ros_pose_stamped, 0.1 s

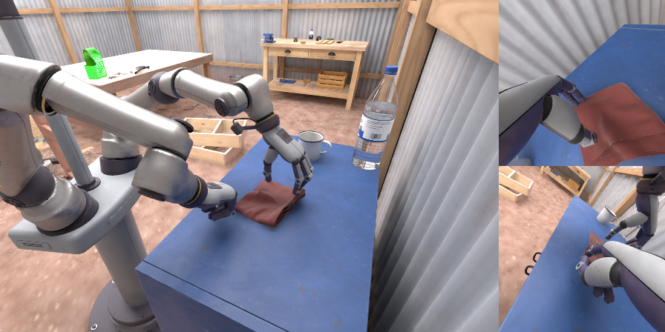R 520 -221 9, 2 2 -100, 54 84 3, 0, tips 36 86 104, 29 123 133, 6 27 83, -11 25 77. L 676 -107 58, -4 3 -100, -90 44 5, 68, tips 18 -12 138, 27 -96 138, 6 -96 138, -16 -96 134. Camera 658 -655 463, -11 83 -54, 99 12 -2
right_pose: {position: {x: 0.5201, y: -0.2209, z: 0.0094}, orientation: {x: 0.284, y: 0.959, z: 0.014, w: 0.006}}
right_gripper: {position: 0.0000}
right_thumb: {thumb_x: 0.0363, thumb_y: 0.0857, thumb_z: 0.1041}
right_index: {index_x: 0.0293, index_y: 0.1233, index_z: 0.1330}
right_middle: {middle_x: 0.0055, middle_y: 0.0274, middle_z: 0.0834}
right_ring: {ring_x: -0.0106, ring_y: 0.0246, ring_z: 0.0770}
left_pose: {position: {x: 0.6758, y: -0.1065, z: 0.0583}, orientation: {x: 0.530, y: -0.848, z: -0.023, w: 0.011}}
left_gripper: {position: 0.0676}
left_thumb: {thumb_x: 0.0178, thumb_y: -0.0116, thumb_z: 0.1382}
left_index: {index_x: 0.0266, index_y: -0.0957, index_z: 0.1383}
left_middle: {middle_x: 0.0055, middle_y: -0.0958, middle_z: 0.1381}
left_ring: {ring_x: -0.0159, ring_y: -0.0963, ring_z: 0.1336}

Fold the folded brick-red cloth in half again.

right_pose: {position: {x: 0.5201, y: -0.2209, z: 0.0090}, orientation: {x: 0.284, y: 0.959, z: 0.013, w: 0.006}}
right_thumb: {thumb_x: 0.0362, thumb_y: 0.0856, thumb_z: 0.1041}
right_index: {index_x: 0.0292, index_y: 0.1233, index_z: 0.1331}
right_middle: {middle_x: 0.0055, middle_y: 0.0272, middle_z: 0.0834}
right_ring: {ring_x: -0.0105, ring_y: 0.0248, ring_z: 0.0767}
left_pose: {position: {x: 0.6720, y: -0.0998, z: 0.0606}, orientation: {x: 0.589, y: -0.808, z: -0.020, w: 0.007}}
left_gripper: {position: 0.0729}
left_thumb: {thumb_x: 0.0169, thumb_y: -0.0063, thumb_z: 0.1371}
left_index: {index_x: 0.0268, index_y: -0.0953, index_z: 0.1382}
left_middle: {middle_x: 0.0055, middle_y: -0.0955, middle_z: 0.1379}
left_ring: {ring_x: -0.0160, ring_y: -0.0964, ring_z: 0.1336}
